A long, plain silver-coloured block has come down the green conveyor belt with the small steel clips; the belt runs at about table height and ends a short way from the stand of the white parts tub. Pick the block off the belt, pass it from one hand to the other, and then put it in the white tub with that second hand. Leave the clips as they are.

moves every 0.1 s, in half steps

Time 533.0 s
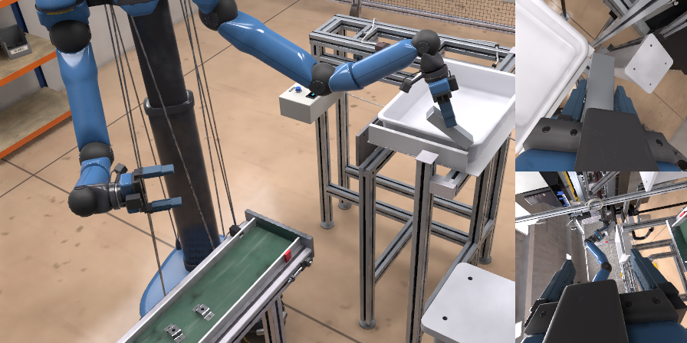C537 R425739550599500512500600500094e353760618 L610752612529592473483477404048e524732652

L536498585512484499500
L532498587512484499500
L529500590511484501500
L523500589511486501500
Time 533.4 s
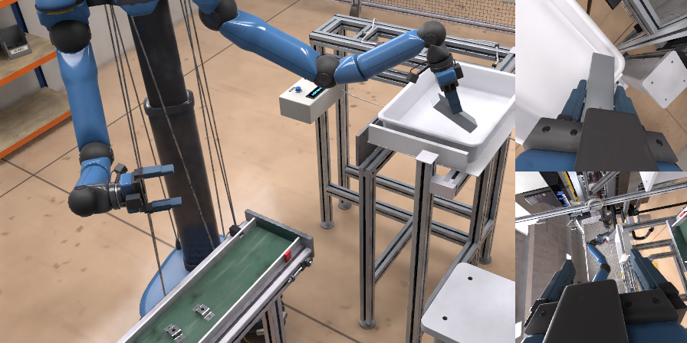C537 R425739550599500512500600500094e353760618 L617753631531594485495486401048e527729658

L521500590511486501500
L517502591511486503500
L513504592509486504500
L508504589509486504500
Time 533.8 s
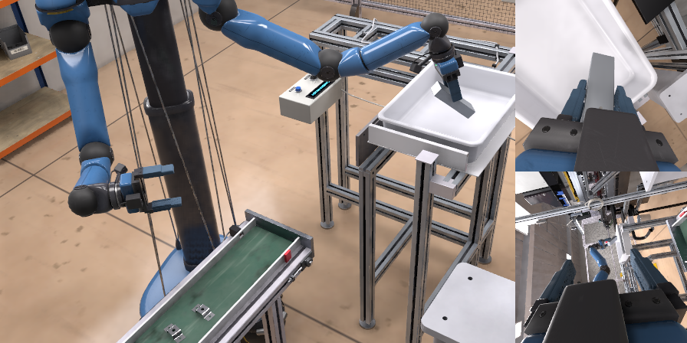C537 R425739550599500512500600500094e353760618 L621755651530595495506493400048e530727665

L506506588509486504500
L502506576507488504500
L499508563505492505500
L496504547503494503500
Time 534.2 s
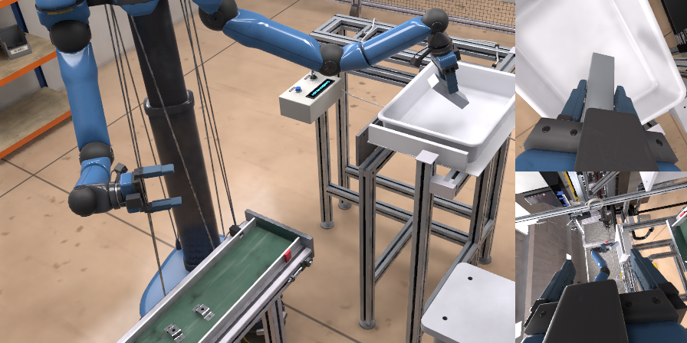C537 R425739550599500512500600500094e353760618 L622758667526597503514499401048e531727671

R498500501 L496502532502494501500
L496498516
L497496505
hold
hold
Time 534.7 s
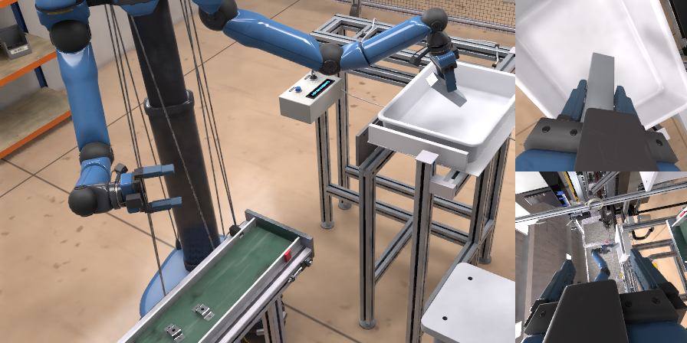C537 R425739550599500512500600500094e353760618 L622759670526597504516500401048e531727673

hold
hold
L496492501
L496488499
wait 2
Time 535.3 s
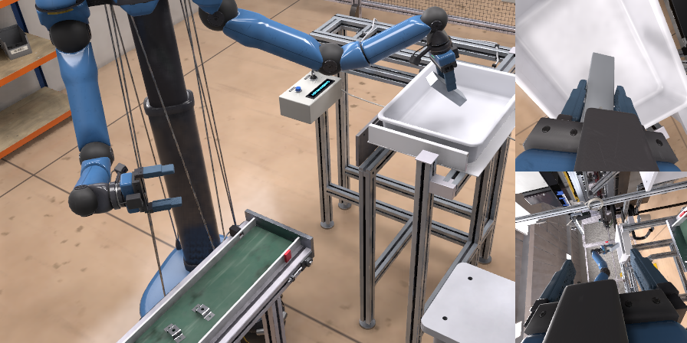C537 R425739550599500512500600500094e353760618 L622758670526597504515500401048e531727673

hold
L499496502
L501500502
L502502501
L502504501
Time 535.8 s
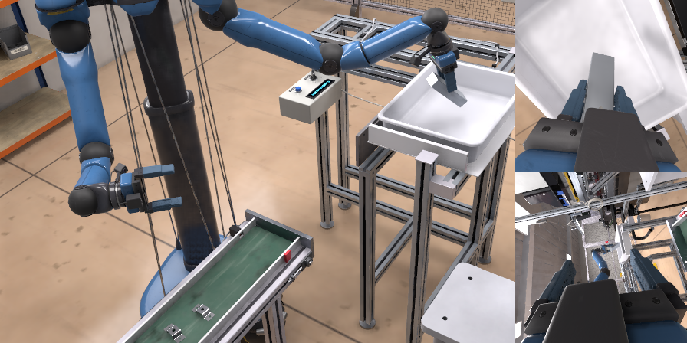C537 R425739550599500512500600500094e353760618 L622759670526597504515500401048e531727673

L502504501
L502502501
L502502501
L502502501
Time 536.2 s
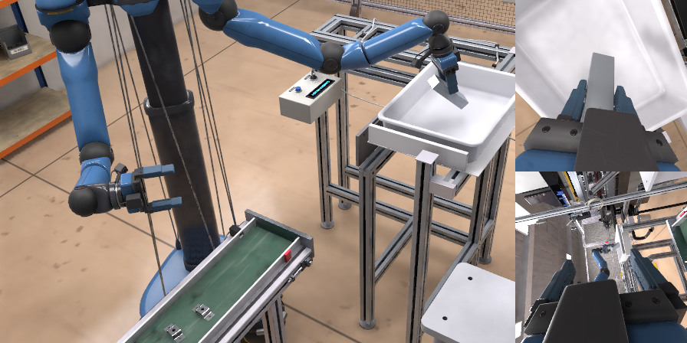C537 R425739550599500512500600500094e353760618 L624761670526597504515500401048e531726673

L502504501
L504504501
L504504501
L502504501
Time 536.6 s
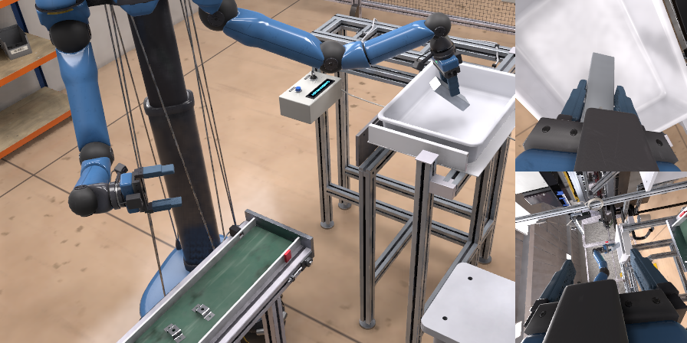C537 R425739550599500512500600500094e353760618 L625763670526597504515500401048e532725673

L503504503
L503502503
L502504501
L502504501
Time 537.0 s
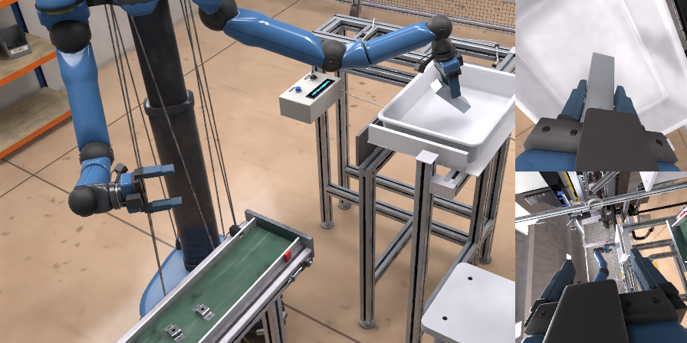C537 R425739550599500512500600500094e353760618 L626765671526597504516500401048e533724674

L502504501
L502502501
L502502501
L501504502
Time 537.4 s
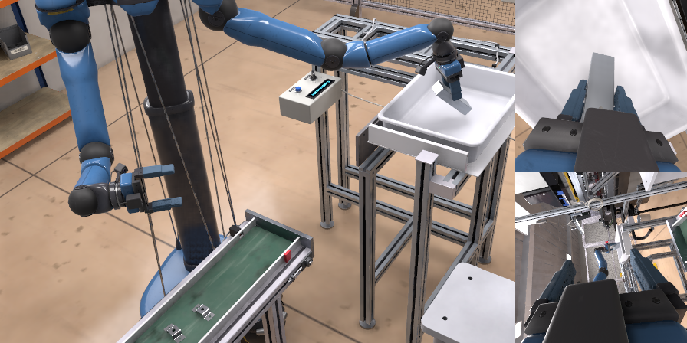C537 R425739550599500512500600500094e353760618 L627767671526597504515500401048e533723674

L500506500
L498506501
L498504501
L498506501
